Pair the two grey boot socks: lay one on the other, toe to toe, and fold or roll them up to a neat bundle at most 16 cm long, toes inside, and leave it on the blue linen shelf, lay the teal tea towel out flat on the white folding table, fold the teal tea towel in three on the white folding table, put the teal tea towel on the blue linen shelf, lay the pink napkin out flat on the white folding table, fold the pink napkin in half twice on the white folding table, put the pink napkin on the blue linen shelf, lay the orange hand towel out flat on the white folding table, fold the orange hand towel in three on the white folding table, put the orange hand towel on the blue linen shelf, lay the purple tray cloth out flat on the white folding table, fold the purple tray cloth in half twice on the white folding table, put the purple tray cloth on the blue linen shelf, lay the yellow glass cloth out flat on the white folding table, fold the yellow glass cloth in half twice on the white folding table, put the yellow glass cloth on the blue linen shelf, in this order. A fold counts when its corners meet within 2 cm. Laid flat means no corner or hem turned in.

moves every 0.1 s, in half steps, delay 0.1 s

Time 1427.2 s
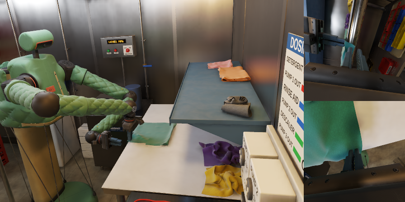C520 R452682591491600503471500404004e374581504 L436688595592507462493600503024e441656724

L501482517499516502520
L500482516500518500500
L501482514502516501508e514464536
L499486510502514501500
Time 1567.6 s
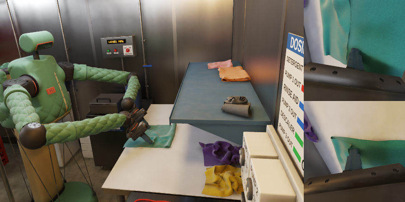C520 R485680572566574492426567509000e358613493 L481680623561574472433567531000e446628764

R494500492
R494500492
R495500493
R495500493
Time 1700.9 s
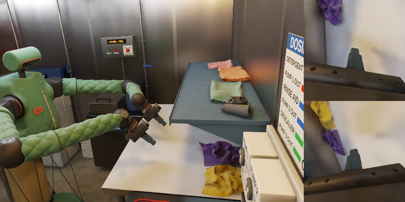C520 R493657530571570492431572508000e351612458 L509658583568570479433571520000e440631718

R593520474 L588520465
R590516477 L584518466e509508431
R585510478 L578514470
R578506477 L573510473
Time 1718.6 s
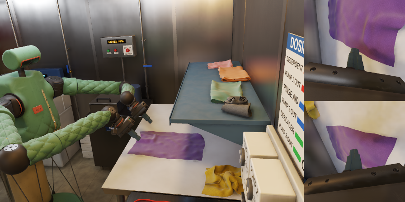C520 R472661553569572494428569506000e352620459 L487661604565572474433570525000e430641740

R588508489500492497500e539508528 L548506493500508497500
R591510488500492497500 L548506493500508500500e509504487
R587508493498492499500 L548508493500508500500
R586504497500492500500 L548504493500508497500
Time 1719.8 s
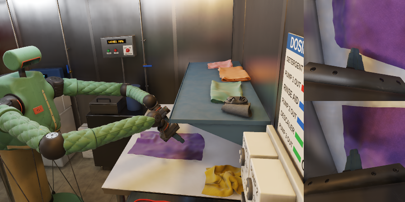C520 R533669552570571509429570491000e380623485 L521670599561571464438570535000e433642733

R568514503500490500500 L543516492
R550514500498494499500 L532514493500502500500
R531514500500496497500 L518514494500502500500
R513520498 L505516497
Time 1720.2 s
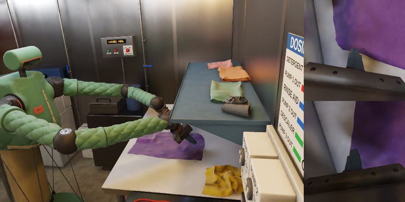C520 R548673553569572513430570486000e389625499 L530674597559571463439570537000e435643728

R501522496 L498520499
R500522497500500500500 L497520497
R500516500 L497514497
hold
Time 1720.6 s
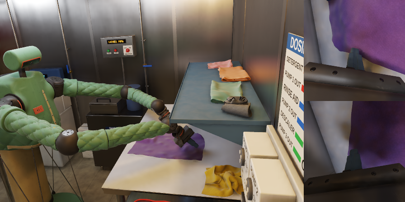C520 R549679552569571514430570486000e391628501 L531679597560571463439570537000e434645727

hold
hold
hold
hold
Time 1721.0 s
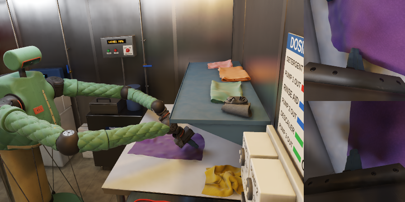C520 R549679552569571514430570486000e391629502 L531679597560571463439570537000e434646727

hold
R494496498 L498496496
hold
hold
hold
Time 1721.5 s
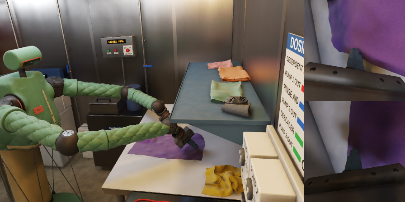C520 R549679552569571514430570486000e391629501 L531679597560571463439570537000e434646727

L497496500
hold
R497498500 L497498500
L497500497
R496500499 L497500497
R497500497
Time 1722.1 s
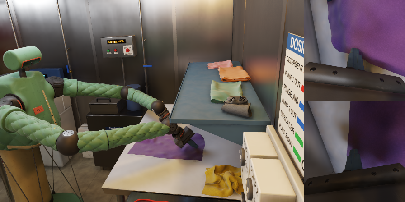C520 R549679552569571514430570486000e391629501 L531680597560571463439570537000e434646727

L497498500
R497498500 L497500500
L498500499
R496500499 L500500497
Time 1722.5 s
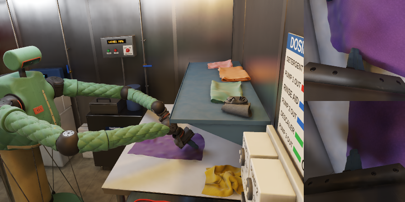C520 R549680552569571514430570486000e391629502 L531680597560571463439570537000e434646727

R496500499 L501500493
R494500500 L503500490
R496500502 L508500488
R496500502 L510500485
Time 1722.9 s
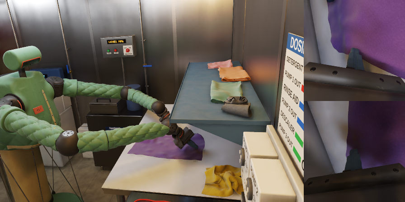C520 R549680552569571514430570486000e391630501 L532680596560571463439570537000e435646726

R495500503 L513500482
R495500503 L514500480
R495500503 L514498480
R493500505 L514498480
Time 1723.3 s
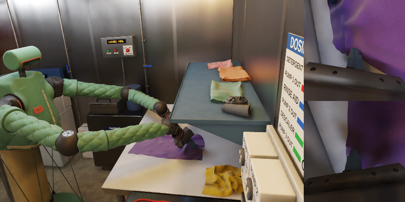C520 R549680553569571514430570486000e391630501 L535680592560571463439570537000e436646722

R493498505 L513498482
L510498482
R496498502 L509498487
R496498502 L505498491
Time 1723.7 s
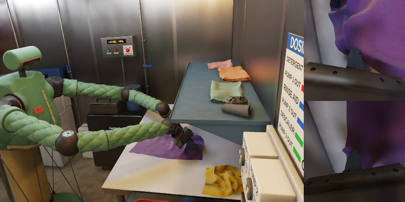C520 R548680554569571514430570486000e391629501 L538680589560571463439570537000e437646717

R496498502 L501498493
R496498502 L500498494
hold
hold
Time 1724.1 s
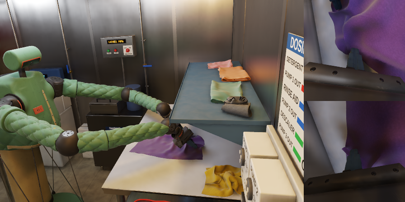C520 R548680554569571514430570486000e391629501 L539680588560571463439570537000e438646715

hold
L496498502
L493498505
L489500507
R497498497 L485498511
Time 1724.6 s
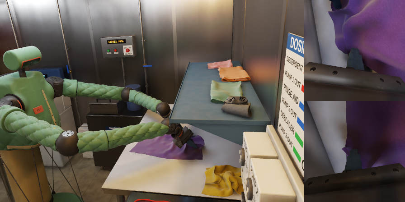C520 R548680554569571514430570486000e391629501 L538680588560571463439570537000e437646716

L480498517
R497498497 L477498520
R498500496 L475498523
R497498495 L476498522
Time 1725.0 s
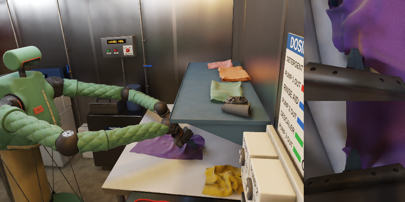C520 R548680554569571514430570486000e390629501 L535680592560571463440571537000e436646721

L477498520
R497498497 L479498516
R497500497 L481498513
R497498497 L485498511
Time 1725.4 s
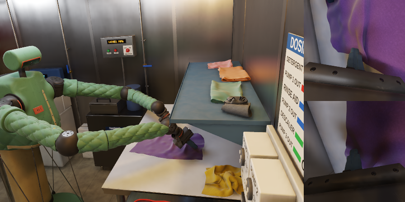C520 R548680553569571514430570486000e390630501 L530680597560571463440571537000e434647726

hold
L496498502
hold
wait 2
R498486499 L496488499
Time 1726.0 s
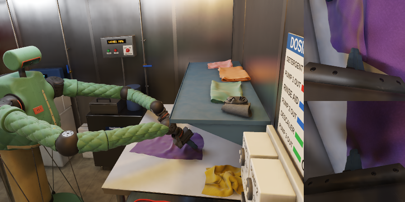C520 R548680553569571514430570486000e390630501 L529680598560571463439570537000e433647728

R497476500 L496476499
R496466502 L496466499
R492464501 L493464499
R482466500 L487468500
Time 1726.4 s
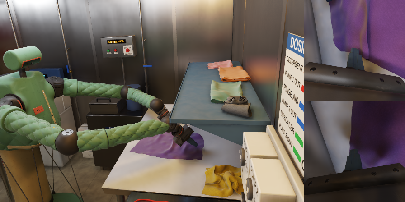C520 R548676553569571514430570486000e390628501 L529676598560571463439570537000e434646729

R467472498500502500500 L482474503
R450476494500506500500 L474480506500496500500
R433476495500506500500 L465484507
R416480497500506500500 L454486508501496498500
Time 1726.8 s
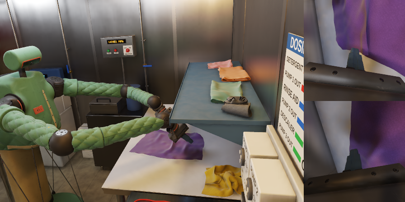C520 R540670553569571512430570488000e387624494 L524671599560571464439570536000e433644731

R402482501500508500500 L448486511501494498500
R395484500500510500500 L446486511500494500500
R396484498500510500500 L444486513500494500500
R398490497500510500500 L441488513500492500500
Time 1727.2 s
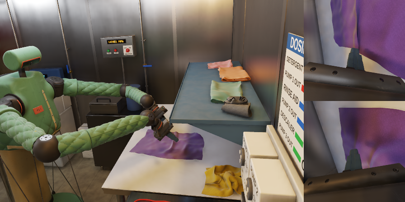C520 R519667553571571507430571492000e376622480 L514669602562571466438571534000e431644736

R399494498502508501500 L443490512500492500500
R406498499502508501500 L444492513500494500500
R413498500499508502500 L446494514500494500500e495502512
R414500503499508502500e470502474 L444494513500492500500
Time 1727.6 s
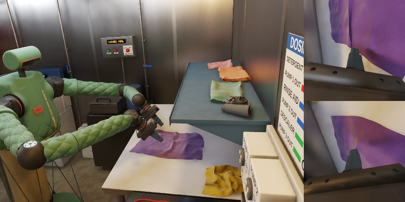C520 R499665552571570502430571497000e365623469 L501667605564570469436571530000e429645741

R414498505502508501500 L444492510500492500500
R410500507502510501500 L435494508502492501500
R408502506499510502500 L432496505502492501500
R408502506499510502500 L428494504500490500500
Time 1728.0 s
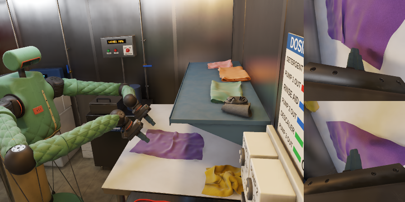C520 R480665553571571498429571502000e356623462 L489666607566571474434571526000e428645744

R412500504500508500500e472504481 L428494504500490500500
R424498503500508500500 L435496502500492500500
R436498504 L443496502500494500500
R454500505502504501500 L459498502500496500500
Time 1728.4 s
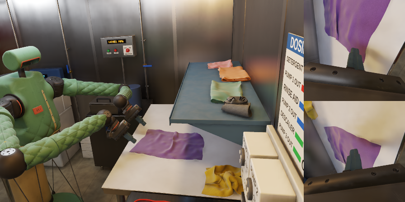C520 R462665554571570493430571506000e349623457 L474666608567570478433571522000e427647744

R471498504502504501500 L474498499502496501500
L487498500
hold
hold
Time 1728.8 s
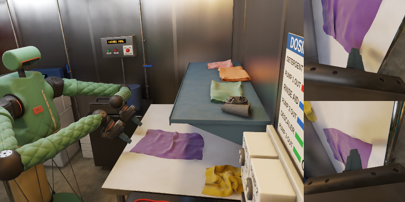C520 R457666554570571492430571508000e347624455 L470666608568571480432571521000e427648743

R496498502
hold
L497498500
R499498502
L497500503
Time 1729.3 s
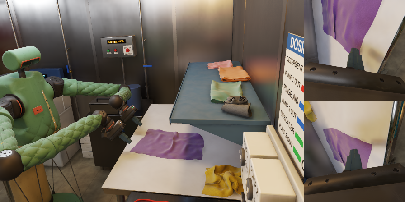C520 R457666554570571492430571508000e346624455 L470666608568571480432571521000e427648743

hold
hold
L497496500
hold
R503500505 L506500502
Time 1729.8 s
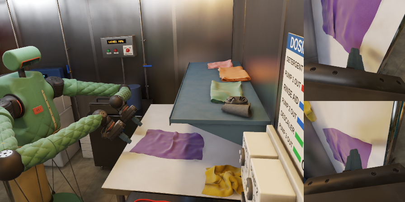C520 R457666554570571492430571508000e347624455 L469666608567571480432571521000e427648743

R512506510 L522504508
R522514514497500500500 L542512515
R530524517 L561520523e493500518
R531528519 L564526526
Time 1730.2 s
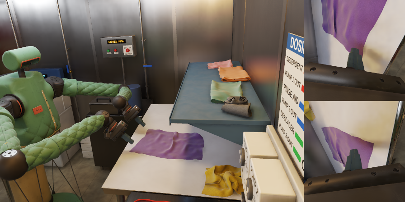C520 R461669557570571492429570507000e350625457 L476669610567571480432570521000e426648745

R528528516 L556524521498500499500
R519526508e521514518 L539526512
R507526504 L521526503
R500522500 L507524498
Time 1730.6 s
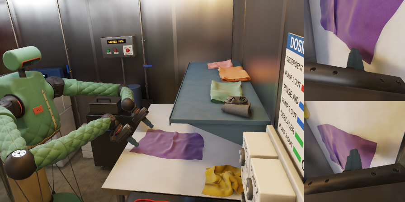C520 R466675559570571491429570507000e355628462 L488675614568571479432571520000e425648748

R497520497 L503520497
R498512499 L503514500
hold
hold
